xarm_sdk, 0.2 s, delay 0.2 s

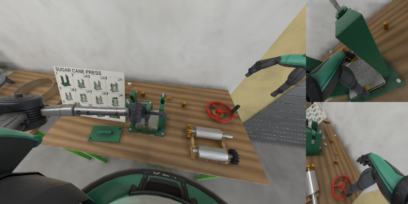R 455 -331 325, 12 19 -98, 75 63 21, 90, tips 15 -6 124, 21 98 126, 4 100 125, -12 100 122, -28 100 105. L 397 97 66, 1 -4 -100, -100 -2 -1, 96, tips 15 19 120, 21 -115 120, 4 -114 123, -12 -107 122, -28 -105 102. Base. Head 10 48. Camera 94 13 574, 63 12 -77, 17 -98 -1
right.set_servo_cartesian([455.3, -331.5, 325.4, 167.8, -3.8, 131.1])
right.set_gripper_position(796)
right.move_thumb(15.1, -5.5, 124.4)
right.move_index(21.0, 98.4, 125.6)
right.move_middle(4.0, 100.4, 125.3)
right.move_ring(-12.5, 99.7, 121.6)
right.move_little(-28.1, 99.8, 104.5)
left.set_servo_cartesian([397.2, 96.9, 66.2, -179.6, -2.1, -88.6])
left.set_gripper_position(850)
left.move_thumb(15.3, 18.9, 120.0)
left.move_index(21.3, -115.0, 119.8)
left.move_middle(4.0, -113.7, 123.5)
left.move_ring(-12.4, -106.8, 122.0)
left.move_little(-28.3, -104.9, 101.8)
base.move(0.0, 0.0, 0.0)
head.move(10.0, 48.1)

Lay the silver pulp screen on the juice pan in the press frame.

right.set_servo_cartesian([417.4, -285.8, 245.9, 173.3, -2.6, 115.0])
right.set_gripper_position(715)
right.move_thumb(15.1, -0.6, 124.5)
right.move_index(21.0, 94.1, 125.6)
right.move_middle(4.0, 95.0, 125.3)
right.move_ring(-12.5, 94.4, 121.6)
right.move_little(-28.1, 95.4, 106.8)
left.set_servo_cartesian([396.5, 97.7, 93.4, -180.2, -2.1, -88.6])
left.move_thumb(15.7, 24.7, 116.1)
left.move_index(21.4, -121.5, 114.8)
left.move_middle(4.1, -121.7, 117.5)
left.move_ring(-12.4, -115.3, 116.3)
left.move_little(-28.2, -114.7, 94.4)
base.move(0.1, -0.1, 0.0)
